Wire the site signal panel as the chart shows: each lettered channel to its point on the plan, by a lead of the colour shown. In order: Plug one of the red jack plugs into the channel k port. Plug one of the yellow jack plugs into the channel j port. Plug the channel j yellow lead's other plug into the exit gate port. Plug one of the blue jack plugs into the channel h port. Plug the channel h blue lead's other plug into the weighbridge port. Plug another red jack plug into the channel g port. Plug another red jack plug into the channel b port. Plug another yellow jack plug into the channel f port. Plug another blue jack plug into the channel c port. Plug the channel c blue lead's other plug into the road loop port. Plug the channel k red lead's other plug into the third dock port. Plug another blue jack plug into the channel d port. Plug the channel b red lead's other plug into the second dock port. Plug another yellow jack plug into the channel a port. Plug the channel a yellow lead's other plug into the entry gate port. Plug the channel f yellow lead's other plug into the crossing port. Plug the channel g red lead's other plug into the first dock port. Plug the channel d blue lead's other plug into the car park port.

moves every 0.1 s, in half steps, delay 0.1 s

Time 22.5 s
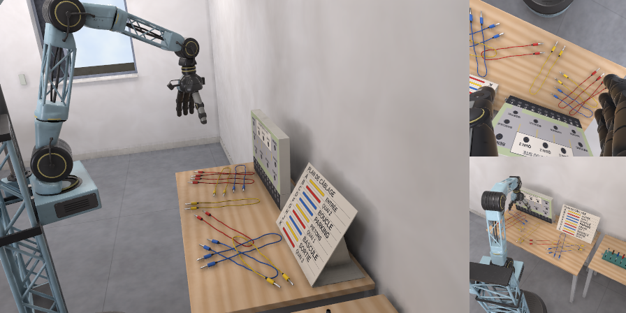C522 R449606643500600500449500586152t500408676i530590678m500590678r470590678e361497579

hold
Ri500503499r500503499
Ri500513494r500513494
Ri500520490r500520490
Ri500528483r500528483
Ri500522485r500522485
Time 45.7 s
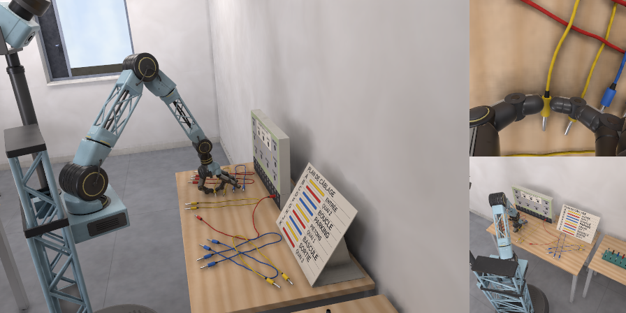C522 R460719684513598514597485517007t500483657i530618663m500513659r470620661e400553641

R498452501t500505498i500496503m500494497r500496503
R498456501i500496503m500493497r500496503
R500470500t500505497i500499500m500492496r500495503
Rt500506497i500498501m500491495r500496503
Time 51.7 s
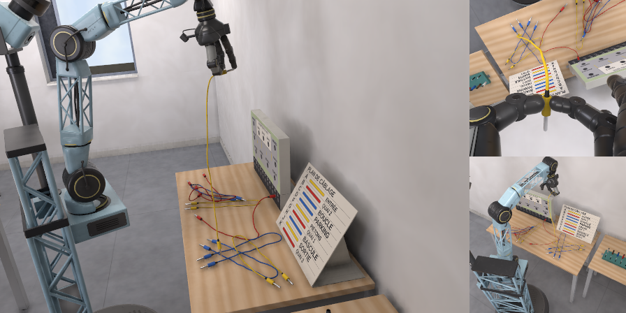C522 R485553571515599508517489598005t500483658i530595676m500512661r470595676e364520577

R522502386499486498500e550510512
R522502392500484500500e558512506
R520502390498486501500
R519504388497486500500
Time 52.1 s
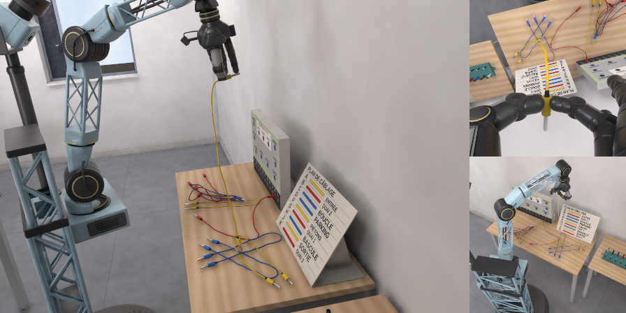C522 R489553548514598510506489599005t500483658i530595676m500512661r470595676e374522578

R516504391497486500500
R512502389499486498500
R514502388500486500500
R517504392500486500500
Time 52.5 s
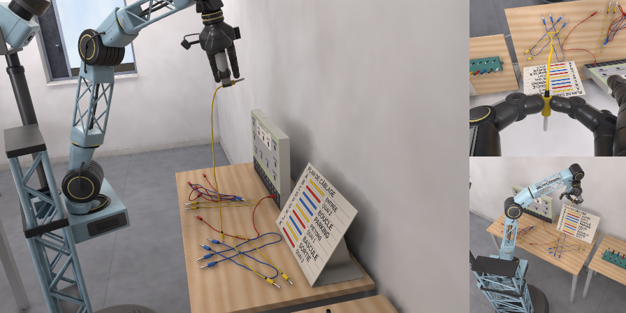C522 R492554525514598511495489599005t500483658i530595676m500512661r470595676e388526574

R519514411498488501500
R515528448497488500500
R509544495499490498500e502500509
R505560545499490498500
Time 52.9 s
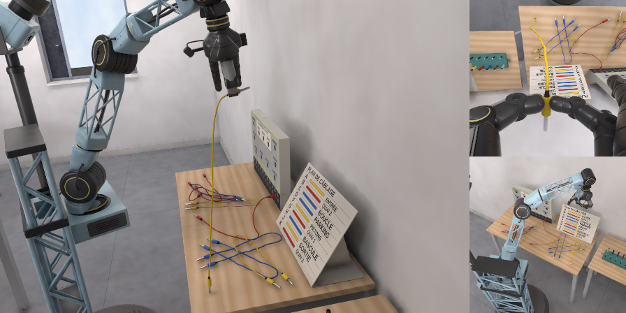C522 R495558510512599512486489598005t500483658i530595676m500512661r470595676e400531566

R504572573500492500500
R503576584498494501500
R500576584497496500500
R495576585
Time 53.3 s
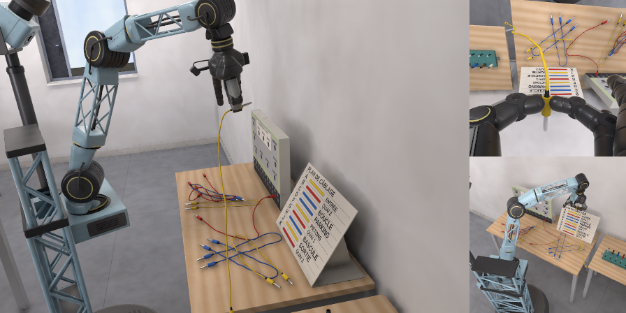C522 R496573524511599513481490598005t500483658i530595676m500512661r470595676e393528573

R494574583500498500500
R496574579
R499576580
R497576581
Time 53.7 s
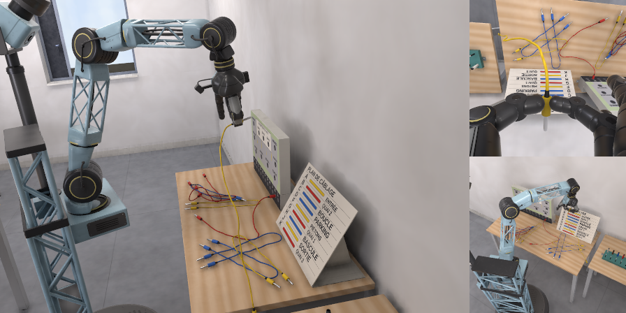C522 R496589541511599512480490597005t500483658i530595676m500512661r470595676e382524577

R497574584
R498574588
R499574590
R499576592
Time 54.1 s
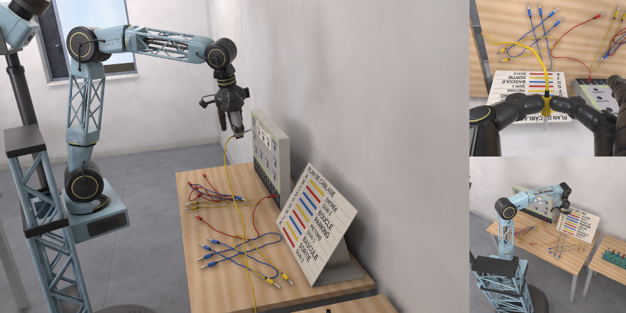C522 R495605558511599512480490597005t500483658i530595676m500512661r470595676e377523579

R499578590
R501580588e503502526
R498578585e507504528
R498576585
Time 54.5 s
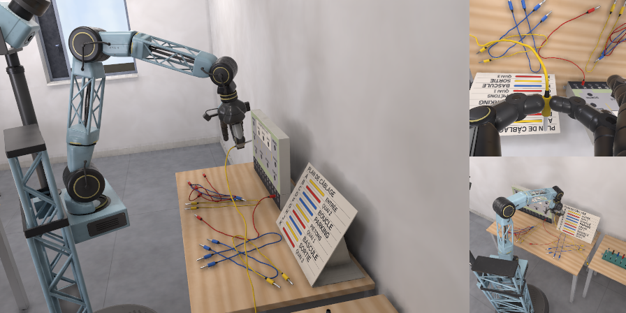C522 R496621577511599512480490597005t500483658i530595676m500512661r470595676e377523583

R499560567502500499500
R499532534
R497508510
hold
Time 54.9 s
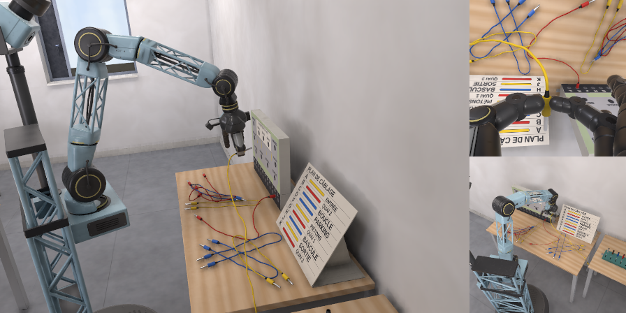C522 R496631588511599512480490597005t500483658i530595676m500512661r470595676e379524588

hold
hold
R503528536
R506558572
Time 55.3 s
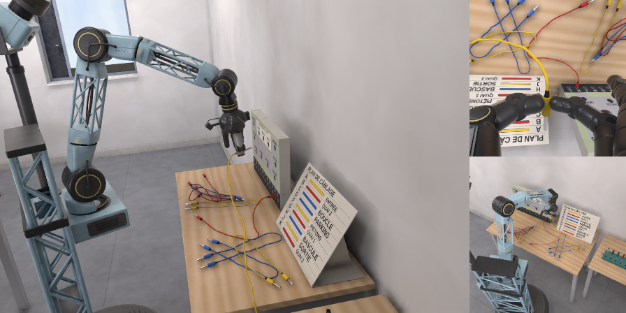C522 R496631588512598513480490597005t500483658i530595676m500512661r470595676e379524587

R506578595
R502576590
R503574584
R506578582
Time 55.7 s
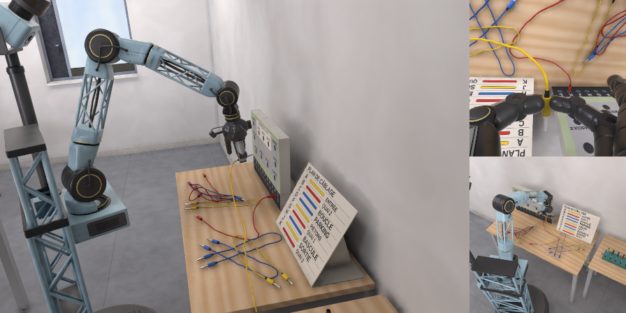C522 R497646606511599512480490597005t500483658i530595676m500512661r470595676e384527594

R508586578499500498500e539526556
R510590571498500497500e540530560
R516592566498500497500e545536561
R521594562498500497500
